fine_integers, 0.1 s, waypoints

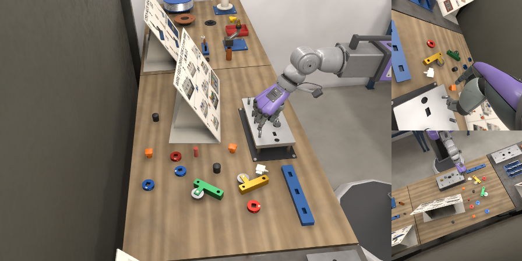R 710 -41 148, 1 -24 -97, 92 39 -9, 20, tips 15 20 122, 15 75 123, 6 36 87, -9 31 78, -18 32 71. Base. Camera 1060 698 834, -12 -74 -67, -98 20 -5
71027,-4070,14779,16407,25001,-2915,2038,1539,2021,12196,1548,7483,12294,621,3634,8679,-863,3137,7813,-1844,3180,7059,0,0,0

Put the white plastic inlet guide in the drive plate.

72110,-1229,14779,19477,21589,-4220,2022,1520,2045,12194,1538,7518,12294,611,3618,8645,-849,3106,7761,-1803,3203,7108,-45,0,0
